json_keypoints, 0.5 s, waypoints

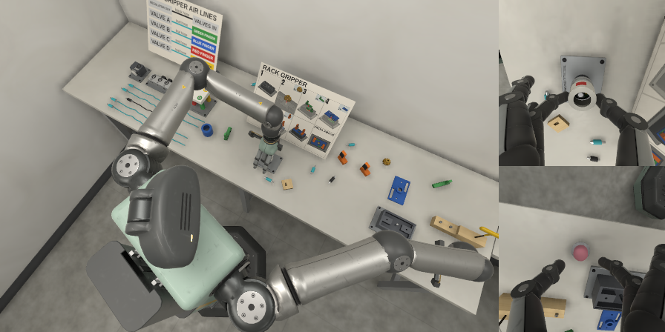R 599 -577 68, 0 0 -100, -49 87 0, 51, tips 0 -36 145, 23 102 129, 0 33 147, -23 102 129. L 509 124 72, -2 1 -100, 97 24 -1, 36, tips 0 28 145, 23 -78 145, 0 -26 146, -23 -78 145. Base. Camera 122 -214 1178, 24 30 -92, 72 -69 -4
{"right": {"points": [598.5, -576.6, 187.6, 616.2, -607.9, 67.7, 581.3, -545.6, 67.5], "thumb": [0.0, -35.7, 144.7], "index": [23.0, 102.3, 129.3], "middle": [0.0, 33.4, 146.8], "ring": [-23.0, 102.4, 129.3]}, "left": {"points": [511.2, 122.6, 192.4, 536.4, 130.4, 72.0, 482.1, 116.8, 72.8], "thumb": [0.0, 28.1, 144.6], "index": [23.0, -77.9, 144.8], "middle": [0.0, -25.6, 146.3], "ring": [-23.0, -77.9, 144.8]}, "base": [0.0, 0.0, 0.000]}

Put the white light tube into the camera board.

{"right": {"points": [598.4, -576.7, 187.5, 616.1, -608.1, 67.6, 581.2, -545.6, 67.5], "thumb": [0.0, -36.2, 145.0], "index": [23.0, 102.3, 129.4], "middle": [0.0, 33.8, 146.8], "ring": [-23.0, 102.3, 129.4]}, "left": {"points": [511.1, 122.6, 187.0, 529.3, 128.6, 66.7, 489.2, 118.6, 67.2], "thumb": [0.0, 17.3, 141.7], "index": [23.0, -78.4, 144.6], "middle": [0.0, -10.3, 141.8], "ring": [-23.0, -78.4, 144.6]}, "base": [-0.1, 0.2, 0.000]}
